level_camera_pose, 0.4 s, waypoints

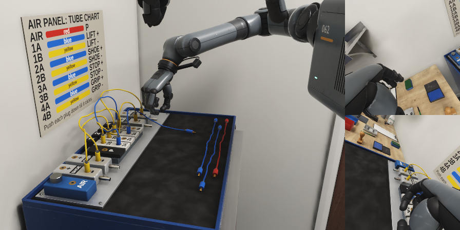R -45 343 929, 1 100 -6, -69 -4 -72, 7, tips 17 30 107, 25 63 109, 6 44 75, -13 40 67. L 42 11 320, 0 100 0, 100 0 -1, 96, tips 17 13 122, 29 -106 123, 6 -107 125, -18 -107 121. Base. Camera 453, 0 35 94, 100 0 0
R489586482501600494431496428007t500500500i500500500m500500500r500500500 L511503330500600500600500499096t500500500i500500500m500500500r500500500 B500500500

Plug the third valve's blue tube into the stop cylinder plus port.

R503586486526596494464504407007t500500501
